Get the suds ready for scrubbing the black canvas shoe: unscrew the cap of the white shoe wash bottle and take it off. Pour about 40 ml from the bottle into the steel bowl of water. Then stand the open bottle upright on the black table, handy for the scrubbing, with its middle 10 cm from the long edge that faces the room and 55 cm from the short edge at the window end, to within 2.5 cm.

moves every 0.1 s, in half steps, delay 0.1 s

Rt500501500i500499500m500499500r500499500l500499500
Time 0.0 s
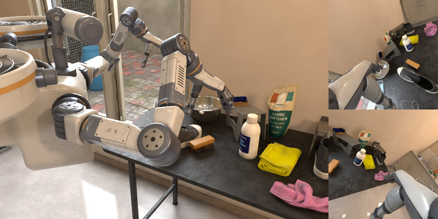C525 R531591448500600500597500524096t515488623i521606624m504606625r487607622l472604602e496585390 L490585552500600500403500475096t515512623i521394624m504394625r487393622l472396602e433588577

R500502500500502500500t500504501i500498501r500497500l500498501 L507502497498498499500
R502502501500506500500t500512503i500494502m500496500r500495500l500497502e498494499 L516508494495496497500e490496503
R505506503500512500500t500505501i500496501m500499500e500488497 L535518488490490493500e485494507
R508508503500518500500t500507501i500495501m500499500r500495500l500496502e498482499 L554530482485484487500e494502501
R510512503500522500500t500499499i500499499m500495500l500498501e498482499 L569540475480480483500e507518497
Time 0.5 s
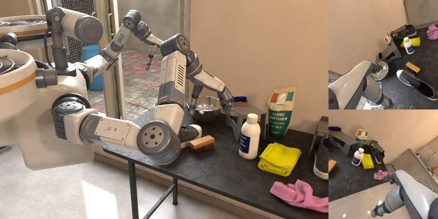C525 R531592448500600500598500518090t515496625i521599626m504604625r488602622l472601604e496583390 L496588550504600495405502470096t515512623i521394624m504394625r487393622l472396602e432587577

R510514503500526500500t500500499i500502499m500495500r500496500l500498501e501480506 L574546472478478482500
R509514504500526500500t500500499i500504498m500495500r500497500e501478506 L575546470478476479500
R510514507500526500500t500503500i500503498m500495500r500496500l500498501e503480510 L575548470478476479500
R510514507500526500500t500504500i500498498m500495500r500496500e504478512 L575548470478476479500
R509514504500528500500t500502500m500499500r500499500l500498501e504480512 L577550471477476481500
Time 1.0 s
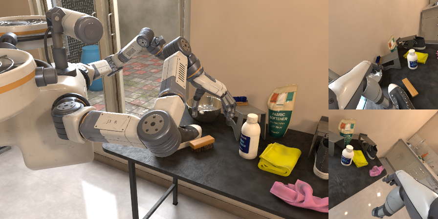C525 R534595449500600500600500494082t515498624i521595627m504596625r488595622l472598606e496578391 L517600542523595478414510450096t515512623i521394624m504394625r487393622l472396602e437594575

R509514504500526500500t500514501i500501500m500497500r500499500l501498501e504482512 L574550472477476481500
R510514503500526500500t500505500i500503499m500495500r500495500e504484515 L571550472478476479500
R512514504500526500500t500504500i500497499r500495500l500497501e502480514 L574550472478476479500
R511514505500526500500t500500499i500493498m500495500r500495500l500495502e503478517 L576546473477476481500
R508514506500526500500t500502500i500491499m500495500r500495500l500492502e503478520 L577544471477476481500
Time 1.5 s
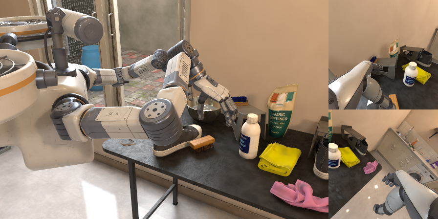C525 R537599450500600500595500469070t515507625i521592626m504590625r488590622l472594607e497573395 L538613534545583466429511430096t515512623i521394624m504394625r487393622l472396602e446606569

R508514506500526500500t500504500i500495500m500495500r500495500l500492502e503480520 L574544472479476481500
R509512504500526500500t500503500i500495500m500495500r500496500e503482520 L571546469479476481500
R509510504500524500500t500508500i500496500m500498500e502478521 L572548468478476479500
R509508504500518500500t500501500i500499500e500480517 L572548468477476481500
R505506503501514498500t500499500i500499500m500499500e499486512 L568546470478478482500
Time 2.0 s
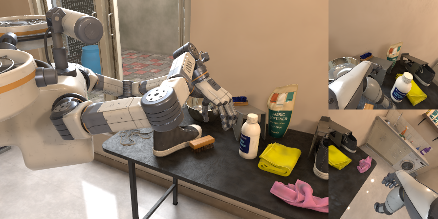C525 R539602451500600500585500448056t515513624i521583625m504584625r488584622l472586609e498567400 L558625525566565463447505415096t515512623i521394624m504394625r487393622l472396602e456617555

R503504502 L553536477483482486500
R500502500500502500500 L536522484490488490500
L520510492495492494500
R500500500
hold
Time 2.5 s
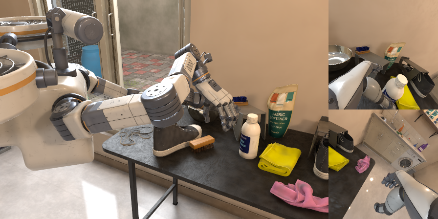C525 R540603452500600500583500444057t515511624i521583625m504583625r488584622l472586609e498565402 L569631520576554464457500409096t515512623i521394624m504394625r487393622l472396602e462623543

hold
L502502501
L508508496
L518518488
L531538480
L543556474
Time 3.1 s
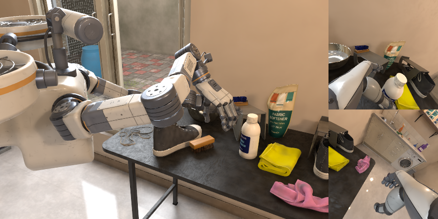C525 R540603452500600500583500444057t515511624i521583625m504583625r488584622l472586609e498565402 L572634519576554465458500409096t515512623i521394624m504394625r487393622l472396602e463623540

L550564471
L551564473t500496501i500505501m500505500r500505500l500503502
L547556479
L540546482i500506501m500505500r500505500l500503502
L529532486t500495501m500501500r500503500l500503502
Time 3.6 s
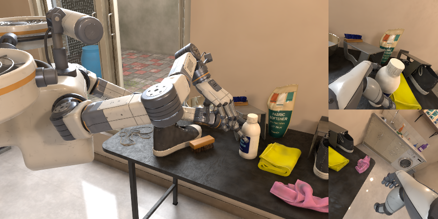C525 R540603452500600500583500444057t515511624i521583625m504583625r488584622l472586609e498565402 L585650513576554464457500409094t515508624i521399625m504398625r488398622l472398604e471620524

L516520492t500487502i500506501m500502500
L507508497t500494501i500502500r500506500l500505502
L503502500t500491501i500504501m500503500
Lt500506499i500497499m500501500r500499500l500499500
Lt500505499m500501500r500501500l501501501
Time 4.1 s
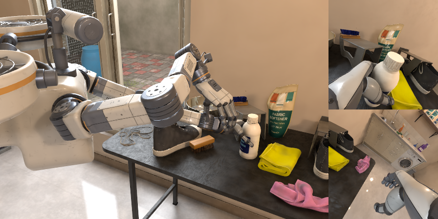C525 R540603452500600500583500444057t515511624i521583625m504583625r488584622l472586609e498565402 L588654511576554465458500409080t515498626i521404626m504401625r488404622l472404606e476614514

Lt500501499m500505500r500505500l501514503
Lt500498499i500499500r500505500l500502501
Lm500505500r500505500l500503501
Lt500497500m500505500r500505500l500506500
Lt500495500m500505500r500505500l500509501
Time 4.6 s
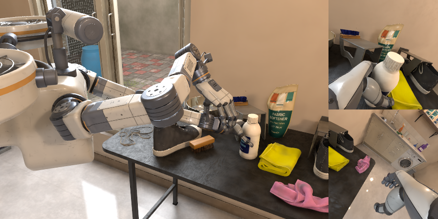C525 R540603452500600500583500444057t515511624i521583625m504583625r488584622l472586609e498565402 L588654511576554465458500409081t515500624i521401625m504407625r488408622l472408608e476614514

Lt500495500m500505500r500499500l500507500
Lt500496500m500505500r500498500l500506500
Lt500495500m500505500l500506500
Lt500495500m500505500l500501500
Lt500499500i500501500m499500500l500495501
Lt500481499i500510501m500504499r500502500l501491500
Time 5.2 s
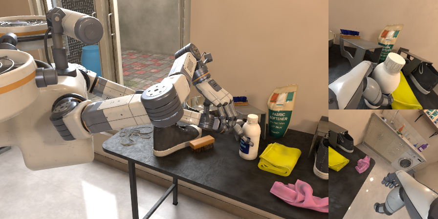C525 R540603452500600500583500444057t515511624i521583625m504583625r488584622l472586609e498565402 L588654511576554465458500409072t515495624i521401625m504414625r488409622l472420609e476614514

Lt502465495i499519502m500509499r500505500
Lt503456490i499524501m501514498r500506500
Li500517500m501518497r500507500
Lt502457488i500517499m501520497r500508500l500503501
hold
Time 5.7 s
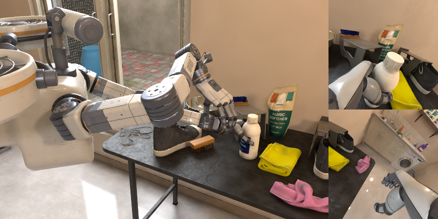C525 R540603452500600500583500444057t515511624i521583625m504583625r488584622l472586609e498565402 L588654511576554465458500409061t516489625i521413626m504412625r487410621l473411609e476614514

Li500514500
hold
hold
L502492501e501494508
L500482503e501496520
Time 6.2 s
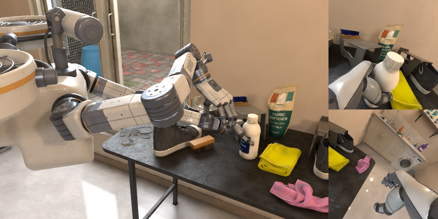C525 R540603452500600500583500444057t515511624i521583625m504583625r488584622l472586609e498565402 L588654511576554465458500409061t516489625i521413626m504413625r487411622l473414610e476614514

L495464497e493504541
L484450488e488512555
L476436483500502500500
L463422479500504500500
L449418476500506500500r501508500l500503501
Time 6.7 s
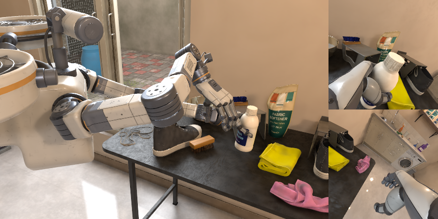C525 R540603452500600500583500444057t515511624i521583625m504583625r488584622l472586609e498565402 L584641509576554464458500409056t515487624i521415626m505416626r487412622l473413609e474615525

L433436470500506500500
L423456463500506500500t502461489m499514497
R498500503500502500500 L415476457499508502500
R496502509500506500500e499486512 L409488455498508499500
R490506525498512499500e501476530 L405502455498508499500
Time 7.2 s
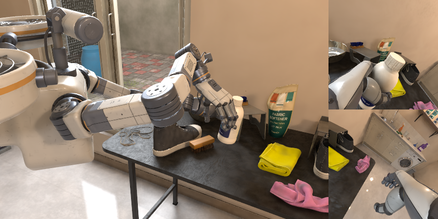C525 R540603452500600500582500443057t515511624i521583625m504583625r488584622l472586609e498565402 L564629499574555460452500412055t516486624i521415626m504417626r487412622l472412610e466621536

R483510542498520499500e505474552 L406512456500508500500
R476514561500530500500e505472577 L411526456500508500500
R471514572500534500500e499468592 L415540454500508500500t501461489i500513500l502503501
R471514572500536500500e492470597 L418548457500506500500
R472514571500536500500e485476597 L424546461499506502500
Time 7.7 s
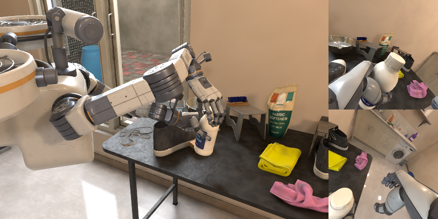C525 R534607467500600500567500425057t515511624i521583625m504583625r488584622l472586609e498558418 L539636487571554455447500415055t516486624i521415626m504417626r487412622l472412609e456630540

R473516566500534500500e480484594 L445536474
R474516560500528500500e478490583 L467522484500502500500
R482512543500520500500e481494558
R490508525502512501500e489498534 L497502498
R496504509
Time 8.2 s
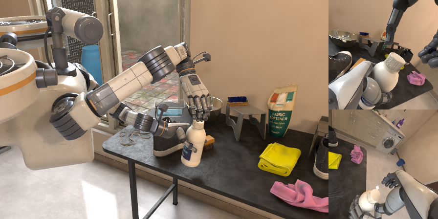C525 R528611482500600500544500410057t515511624i521583625m504583625r488584622l472586610e493554442 L529643482570554453445500417055t515486624i520415626m504417626r487412622l473412609e450636539

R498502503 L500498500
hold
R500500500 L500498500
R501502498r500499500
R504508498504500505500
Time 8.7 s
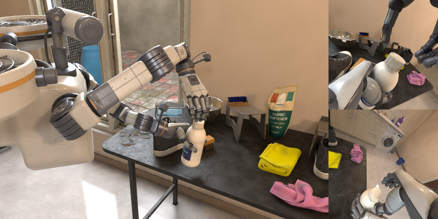C525 R527611482500600500544500410057t515511624i521583625m504583625r488584622l472586610e493554443 L529643482570554453445500417055t515486624i520415626m504417626r487412622l473412609e450636539

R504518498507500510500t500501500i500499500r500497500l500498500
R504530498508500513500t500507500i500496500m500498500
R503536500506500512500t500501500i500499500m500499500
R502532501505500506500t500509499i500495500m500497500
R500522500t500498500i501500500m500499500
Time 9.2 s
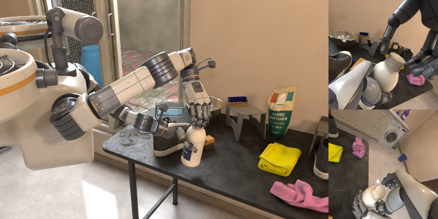C525 R528618482491599506544509410052t515514624i521581625m504582625r488581622l472584610e496558441 L529643481570554453445500417055t515486624i520415626m504417626r487412622l473412609e450636539

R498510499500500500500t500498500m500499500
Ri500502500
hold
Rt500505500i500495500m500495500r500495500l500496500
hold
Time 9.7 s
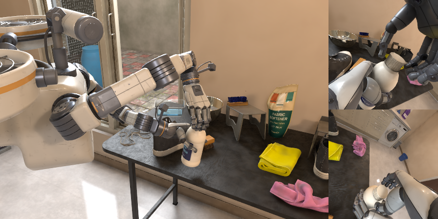C525 R528620482491599506544510411052t515513624i521580625m504581625r488581622l472583610e496559440 L529643481570554453445500417055t515486624i520415626m504417626r487412622l473412609e450636539

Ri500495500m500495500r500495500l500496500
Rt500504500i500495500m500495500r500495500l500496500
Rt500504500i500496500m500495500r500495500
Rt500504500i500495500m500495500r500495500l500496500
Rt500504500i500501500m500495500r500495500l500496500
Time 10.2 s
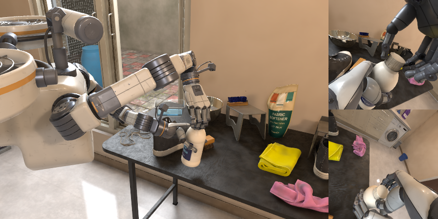C525 R528620482491599506544510411037t515520624i521573625m504572625r488573622l472577610e496559440 L529643481570554453445500417055t516486624i520415626m504417626r487412622l473412609e450636539

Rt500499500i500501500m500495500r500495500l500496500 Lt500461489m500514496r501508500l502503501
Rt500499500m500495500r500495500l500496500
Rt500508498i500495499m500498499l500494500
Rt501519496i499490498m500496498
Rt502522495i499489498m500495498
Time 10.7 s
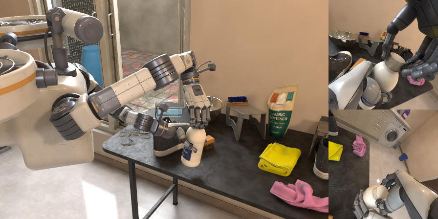C525 R528620482491599506544510411034t515522624i521572625m504568626r488566622l472569610e496559440 L529642482570554453445499417055t515486624i520415626m504417626r487412622l473412609e450636539

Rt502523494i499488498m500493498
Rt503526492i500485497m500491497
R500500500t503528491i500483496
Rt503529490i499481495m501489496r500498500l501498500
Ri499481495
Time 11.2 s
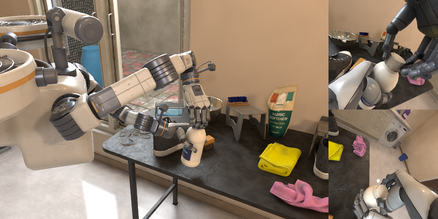C525 R528620482491599506544510411030t515525624i522572625m504569625r488565622l472568610e496559440 L529643481570555453445500417055t515486624i520416626m504417626r487412622l473412609e450636539

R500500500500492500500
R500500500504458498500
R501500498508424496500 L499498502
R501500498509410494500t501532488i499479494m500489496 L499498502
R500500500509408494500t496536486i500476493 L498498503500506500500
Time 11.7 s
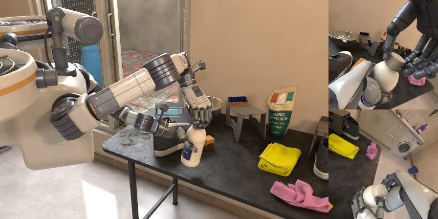C525 R528620482490599506573511433029t523525624i520572625m504565625r488564622l473566610e497557434 L529643482570555454445499416055t516486624i520415626m504417625r487413622l473412610e450636539

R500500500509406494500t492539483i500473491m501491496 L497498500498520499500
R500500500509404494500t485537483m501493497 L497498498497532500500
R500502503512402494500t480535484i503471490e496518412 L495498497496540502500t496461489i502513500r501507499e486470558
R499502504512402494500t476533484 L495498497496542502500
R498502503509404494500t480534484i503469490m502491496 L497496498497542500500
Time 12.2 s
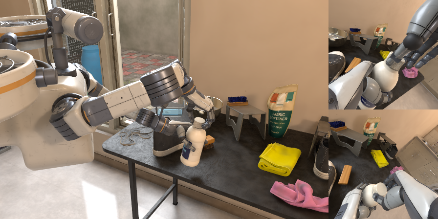C525 R528620482491599506599509513027t523528623i519574626m503566625r488564622l473566610e497558411 L528643482558554439429496430054t516486624i520416626m504418625r488413622l473412610e447633547

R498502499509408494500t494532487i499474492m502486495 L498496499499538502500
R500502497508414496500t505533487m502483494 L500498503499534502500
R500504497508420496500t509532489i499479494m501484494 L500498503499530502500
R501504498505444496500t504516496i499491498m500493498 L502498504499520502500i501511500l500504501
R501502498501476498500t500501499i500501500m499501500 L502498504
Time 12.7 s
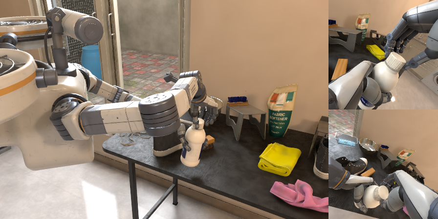C525 R528620483491599508558499581029t505525623i523569625m504569625r488564622l473566610e497570395 L527643481534552422410493456054t515486624i521416626m504418625r488413622l474411609e445624559

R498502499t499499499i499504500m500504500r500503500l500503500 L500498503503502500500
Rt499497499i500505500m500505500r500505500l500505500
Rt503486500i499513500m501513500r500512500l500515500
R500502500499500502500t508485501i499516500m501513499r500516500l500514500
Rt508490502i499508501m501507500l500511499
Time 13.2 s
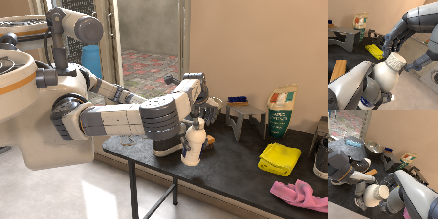C525 R528620482491599507556500583054t507514623i522583625m504582626r488575622l473579610e497570395 L527643481534553422410494457054t515487624i521416626m504418625r488413622l473411609e445623559

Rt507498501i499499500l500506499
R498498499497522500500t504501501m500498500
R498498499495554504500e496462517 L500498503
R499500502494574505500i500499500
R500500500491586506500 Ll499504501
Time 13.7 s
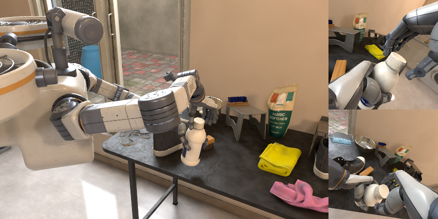C525 R528620482490599507575503566056t514511624i521582625m504582625r488582622l473585609e496567396 L527642481534553422410494457054t515487624i521416626m504418625r488413622l473411609e445623560

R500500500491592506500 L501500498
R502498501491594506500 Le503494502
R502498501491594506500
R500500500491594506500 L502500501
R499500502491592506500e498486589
